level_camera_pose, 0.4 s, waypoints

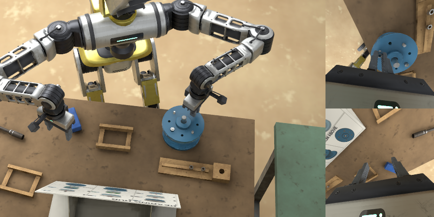R -257 1505 849, 0 100 0, -87 0 49, 65. L 201 1556 975, 0 100 1, -61 1 -79, 12. Base. Camera 2466, 5 84 53, 100 -6 0
R436876462500600500413500549065 L550889494500600501439501421012 B500500500

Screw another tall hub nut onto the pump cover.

L550889494500600501439501421000
